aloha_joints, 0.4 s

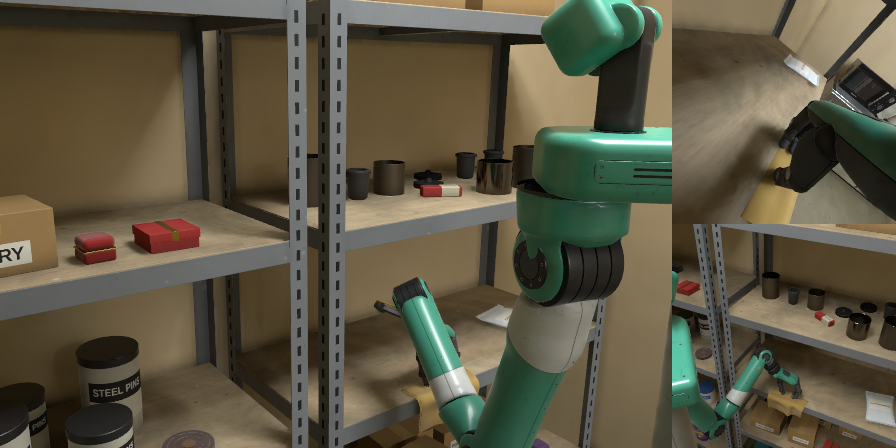R joints 61 13 113 -35 -104 49, 247 -510 21, 0 -1 -100, -57 -82 1, 35, tips 19 29 153, 30 85 155, 6 85 154. Camera 272 893 723, 15 -96 -24, -99 -15 1
[1.057, 0.222, 1.973, -0.603, -1.823, 0.858, 0.30, 0.019, 0.029, 0.153, 0.030, 0.085, 0.155, 0.006, 0.085, 0.154]

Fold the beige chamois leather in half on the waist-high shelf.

[1.016, 0.382, 1.727, -0.607, -1.772, 0.937, 0.30, 0.022, 0.030, 0.153, 0.030, 0.085, 0.155, 0.006, 0.085, 0.154]
